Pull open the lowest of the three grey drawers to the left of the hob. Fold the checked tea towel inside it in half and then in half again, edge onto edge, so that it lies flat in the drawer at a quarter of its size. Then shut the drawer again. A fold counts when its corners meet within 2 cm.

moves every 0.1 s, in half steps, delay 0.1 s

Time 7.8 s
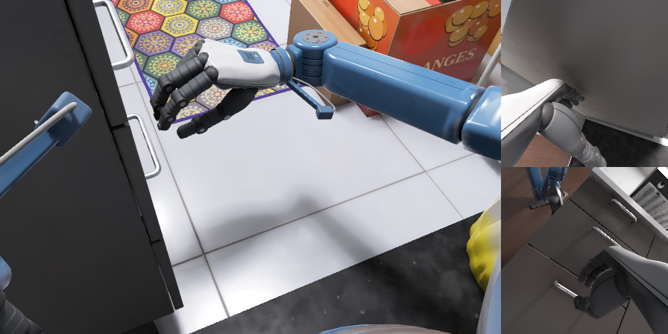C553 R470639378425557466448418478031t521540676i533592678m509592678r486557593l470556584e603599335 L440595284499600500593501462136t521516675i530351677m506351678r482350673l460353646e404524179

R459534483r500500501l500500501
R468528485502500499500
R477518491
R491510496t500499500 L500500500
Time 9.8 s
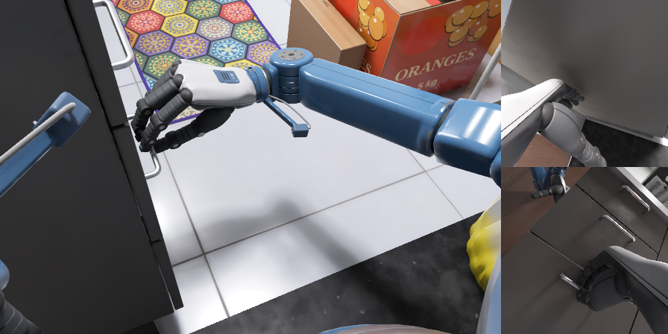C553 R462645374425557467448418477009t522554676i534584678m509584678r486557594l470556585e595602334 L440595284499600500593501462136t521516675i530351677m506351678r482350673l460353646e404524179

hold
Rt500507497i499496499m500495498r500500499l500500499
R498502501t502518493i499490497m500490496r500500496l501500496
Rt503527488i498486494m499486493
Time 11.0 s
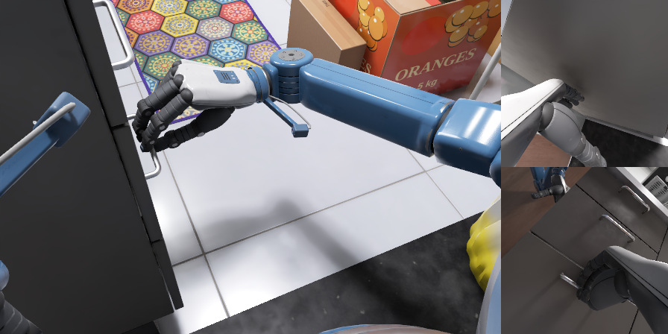C553 R462645374425557467448418477004t522557675i534582677m509583677r486558583l470558575e595602334 L440595284499600500593501462136t521516675i530351677m506351678r482350673l460353646e404524179

R566500531e542484512
R583500538t502525490i497486495m499487494r500502499l500501499e547482512
R595500543e549480511
R598500546e548478513
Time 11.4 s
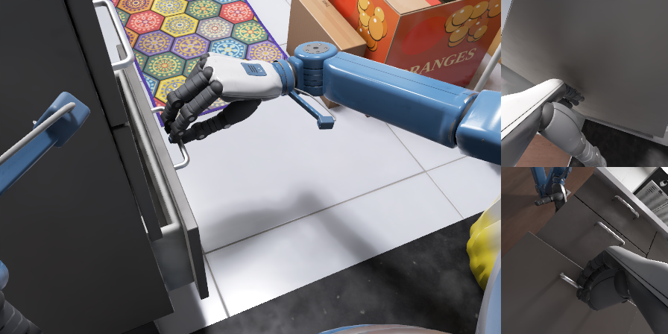C553 R476645380425557467448418477004t522557675i533582677m509583678r486559580l469559573e601600336 L440595284499600500593501462136t521516675i530351677m506351678r482350673l460353646e404524179

R599500547r500502499e547476516
R598500548e543474518
R598500550e540474520
R600500549e538474521
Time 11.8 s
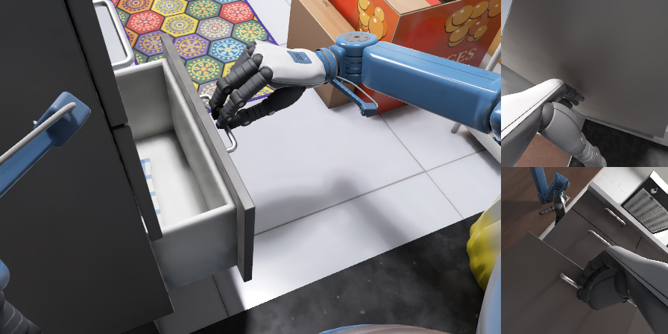C553 R496646388425557467448418477004t522557675i533582677m509582678r486561579l469560573e611596338 L440595284499600500593501462136t521516675i530351677m506351678r482350673l460353646e404524179

R598500550e536474522
R598500550e533472524
R598500550e529472525
R597500551e526472527
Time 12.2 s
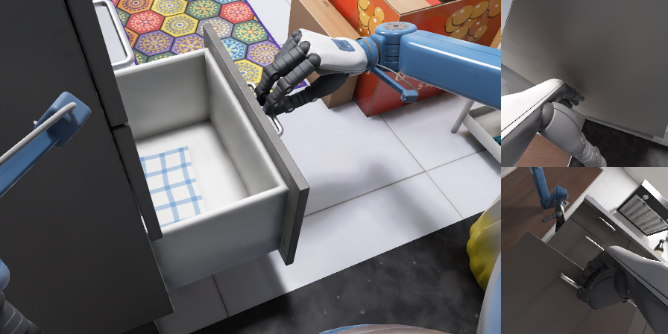C553 R516646397425557467448418477004t522558675i533582677m509583677r486561579l469560573e618591341 L440595284499600500593501462136t521516675i530351677m506351678r482350673l460353646e404524179

R597500551e523472531
R594500550e518470531
R590498548e516472535
R576500542e510476531
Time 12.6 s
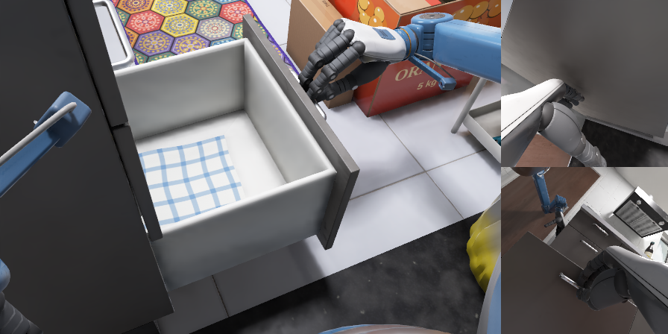C553 R533646405425557466448418477003t523558675i533582677m509583677r486561579l469560573e622586347 L440595284499600500593501462136t521516675i530351677m506351678r482350673l460353646e404524179

R555500532e507480526
R535502520t500518493
R521506509t502513495i499491497
R510502506t502514494i499490497
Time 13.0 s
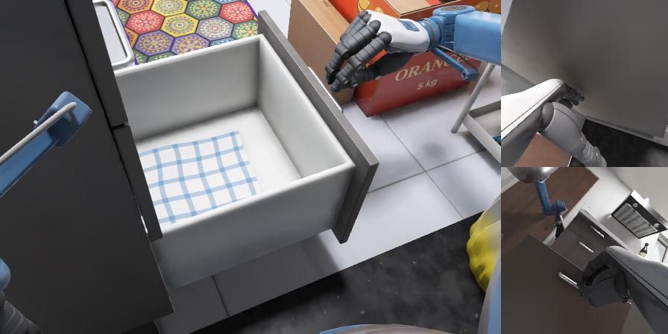C553 R547645412425557467448418477000t522567672i533579676m508577675r486561579l469560573e623582352 L440595284499600500593501462136t521516675i530351677m506351678r482350673l460353646e404524179

Rt499490504i501502501m501502502r500496514l501496512
Rt499492504i500499501m501500502
Ri500498501m500499502
Ri500497501m500497501
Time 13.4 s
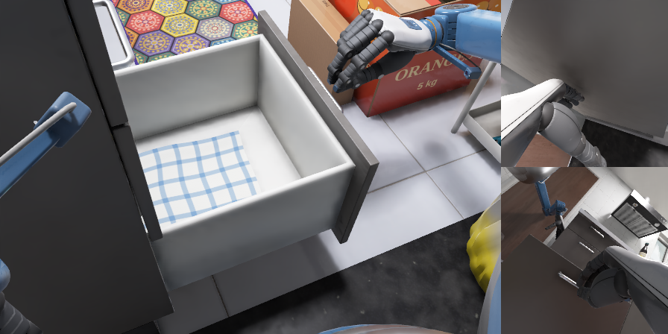C553 R547645412425557466448418477000t521560676i534579678m509578677r486557592l469556584e623581353 L440595284499600500593501462136t521516675i530351677m506351678r482350673l460353646e404524179

Ri500495500m500496500r500500501
Rt501505499i499497499m500498499
Rt502517494i498492497m499493496r500500497l501500497
Rt502520492i498492496m499492495
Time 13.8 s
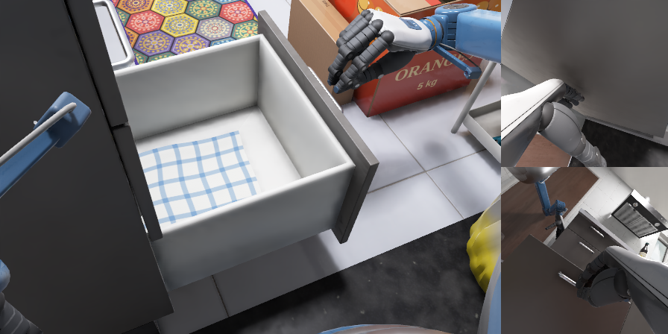C553 R547645412425558466447418477000t521561676i533575678m509575678r486557594l469556584e623581353 L440595284499600500593501462136t521516675i530351677m506351678r482350673l460353646e404524179

Rt501508496i499499498m500499498
Rt501489500i501510501m500510500r500500501l500500501
Rt501483501i502516501m500517501r500500503l500500503
Rt500479502i501515501
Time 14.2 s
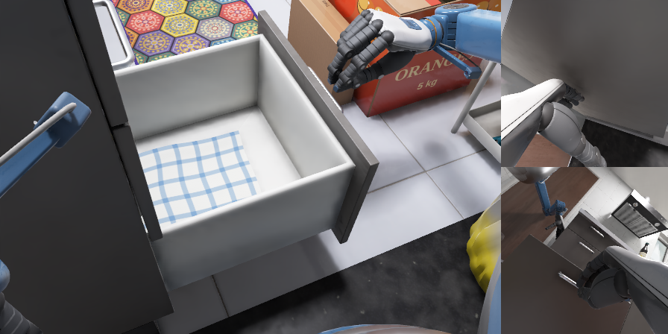C553 R547645412425558466447418477001t522558675i534581678m509581676r486557591l470556583e623581353 L440595284499600500593501462136t521516675i530351677m506351678r482350673l460353646e404524179

Ri500508500
Ri499502500
hold
R497502499
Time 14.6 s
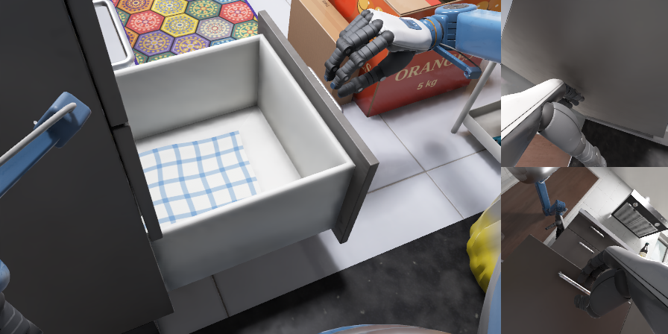C553 R547645412425558466447418477029t522541676i534592678m509592678r486557594l470556585e623581353 L440595284499600500593501462136t521516675i530351677m506351678r482350673l460353646e404524179

R484504495
R473508492
R470510491
R477510491
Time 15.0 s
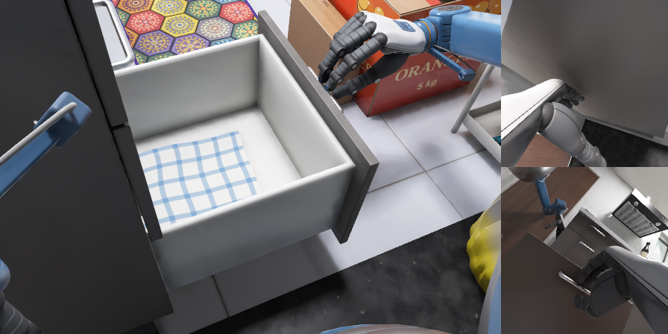C553 R544646411426558466447418477029t522541676i534592678m509592678r486557594l470556585e623582352 L440595284499600500593501462136t521516675i530351677m506351678r482350673l460353646e404524179

R488506495
hold
hold
Rt500502500i500498500m500498500
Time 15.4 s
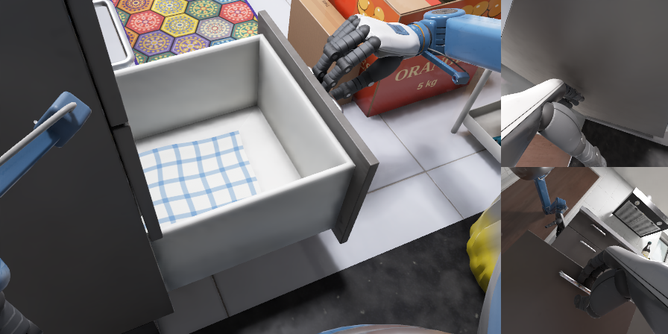C553 R541647409426558466447418477029t522541676i534592678m509592678r486557594l470556585e622583351 L440595284499600500593501462136t521516675i530351677m506351678r482350673l460353646e404524179

Rt500505500i500495500m500495500
Ri500495500
Rt500504500i500495500m500495500
Rt500504500i500499500m501500500
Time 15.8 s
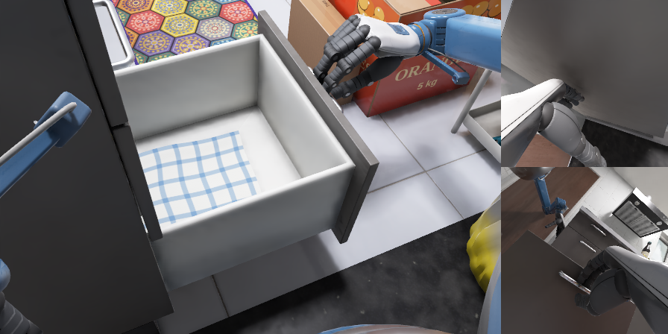C553 R541646409425558466447418477021t522546676i534588678m509588678r486557594l470556585e622583351 L440595284499600500593501462136t521516675i530351677m506351678r482350673l460353646e404524179

Rm500501500
Rt499504500
Rt499504500
Rt500504500
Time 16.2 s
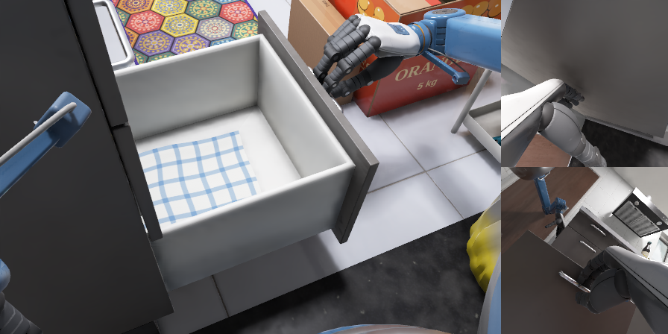C553 R541646409425557466447418477017t521550677i534588678m509589678r486557594l470556585e622583351 L440595284499600500593501462136t521516675i530351677m506351678r482350673l460353646e404524179

Rt500504500
Rt500504500
Rt500504500
Rt500504500
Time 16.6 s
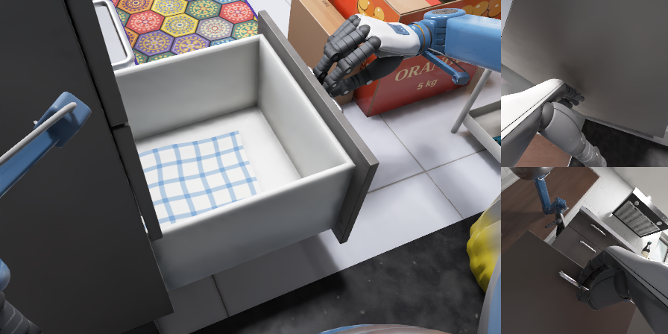C553 R541646409425558466447418477011t521555677i534588678m509589678r486557594l470556585e622583351 L440595284499600500593501462136t521516675i530351677m506351678r482350673l460353646e404524179

Rt500503500
Rt500502499i499497499m500498499
Rt501511495i499492497m500493497r500500497l500500497
Rt502521491i498487496m500488495r500500496l501500496
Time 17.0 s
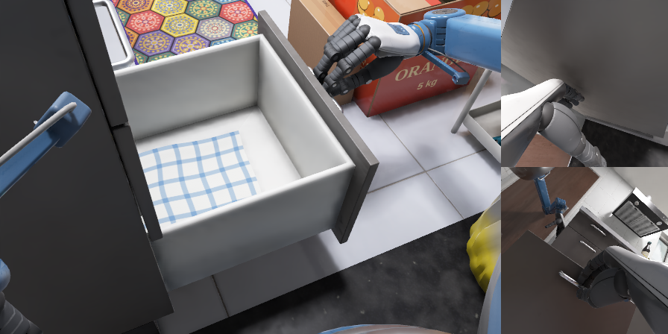C553 R541646409425558466447418477007t522559676i534587678m509588678r486557593l470556584e622583351 L440595284499600500593501462136t521516675i530351677m506351678r482350673l460353646e404524179

Rt503525489i498485495m499487494r500500496l501501496
R504502503r500500496l501501496
R512502505m499488495r500500496
R522502511r500501496l501501497
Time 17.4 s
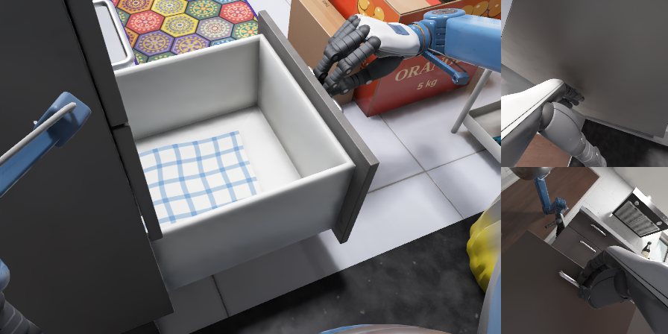C553 R542647409425557466447418477004t522561675i534586678m508586677r486557588l470557579e622583351 L440595284499600500593501462136t521516675i530351677m506351678r482350673l460353646e404524179

R527502513t503523490r500501496l500501497
R524502512
R514502509500500500500r499501496l500501497
hold
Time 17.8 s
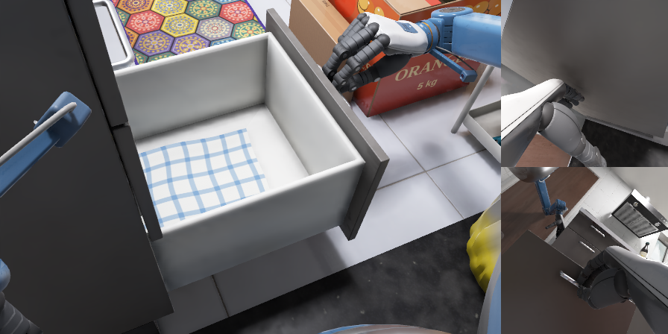C553 R546647412425557466448418477004t522561675i534586678m509586677r486558583l470558575e622582352 L440595284499600500593501462136t521516675i530351677m506351678r482350673l460353646e404524179

R501502502
Rr500502498l500501498
Rt502516494i498490497m500492497r500501499l500501499
Rt500505498i499497499m500497499l500500501
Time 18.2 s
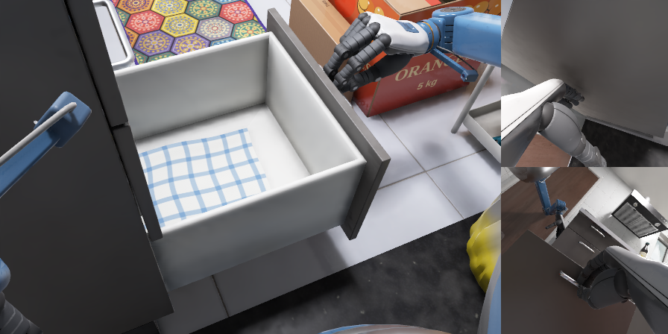C553 R546647412425557466448418477004t522561675i534586678m509586677r486559581l469559573e622582352 L440595284499600500593501462136t521516675i530351677m506351678r482350673l460353646e404524179

Rt500499500i500501500m500501500r500499501
hold
Ri500501500m500501500
Rt500499500
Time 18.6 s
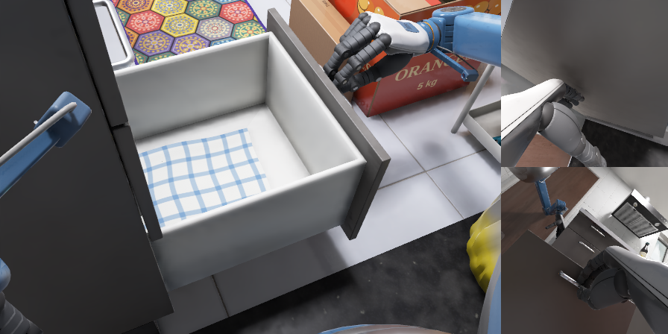C553 R546646412425557467448418477008t522559675i534588678m509588678r486559581l469559574e622582353 L440595284499600500593501462136t521516675i530351677m506351678r482350673l460353646e404524179

Rt500497500i500503500m500503500
Rt500488500i500506499m500507499r500499503l500499502
Rt500487501i500505500m500506500r500499506l502496504
Rt500489501i500502500m500502500l501497505
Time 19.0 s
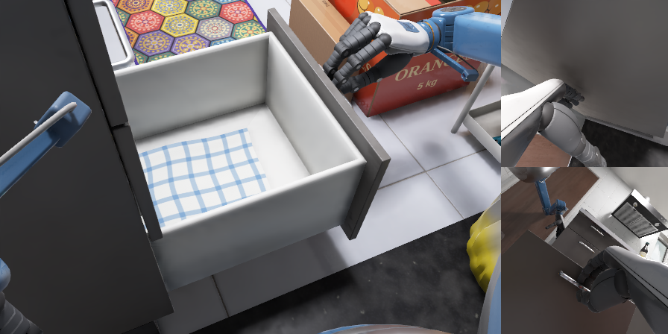C553 R546646412425557467448418477020t522551675i534592677m509593677r486558583l469558575e622582353 L440595284499600500593501462136t521516675i530351677m506351678r482350673l460353646e404524179

R504500503t500492501i500502501m500502501r499502506l500499503
R518488509t500493500i500502500m500503500r499501505l500500502
R532474515501500497500m500502500r500500503l501500502
R533456512504502491500t500494500i500504500m500504500r500500502l501500502e557468488
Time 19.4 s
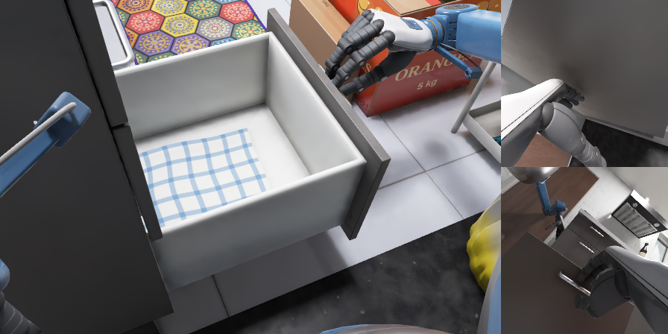C553 R549645413425558467447418477034t521540676i534595678m509597678r485559590l469555580e623582353 L440595284499600500593501462136t521516675i530351677m506351678r482350673l460353646e404524179

R524446503506506481500t500492500i500508500m500507500r500499502l501500502e579458470
R510442493508508473500t500490500i500510500m500510500l500500503e590450455
R497444486511510469500t500490500i500509500m500509500r500499502e588446452
R488444481511510469500i500505500m500505500l500500502e584444454
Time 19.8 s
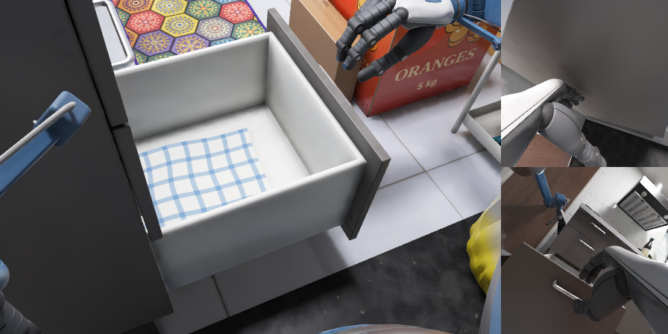C553 R553634413435570472434429475054t521530676i534605678m509606678r486557593l469555583e637573348 L440595284499600500593501462136t521516675i530351677m506351678r482350673l460353646e404524179

R487444480510512468500i500501500m500501500e575440463
R483450480513512468500m500499500l501500501
R476458481513510468500e545454474
R468468485511510469500e526474482
